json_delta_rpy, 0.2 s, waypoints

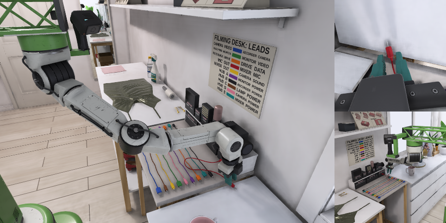R 934 -324 828, 21 3 -98, -92 -32 -21, 24. Base. Camera 473 -799 1492, 30 82 -48, 94 -35 -1

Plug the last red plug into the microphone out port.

{"arm": {"position": {"x": -0.5, "y": 0.0, "z": 0.1}, "rotation": {"roll": -0.1, "pitch": 0.0, "yaw": 0.1}}, "base": {"forward": 0.1, "left": 0.0, "turn_left": 0.0}}
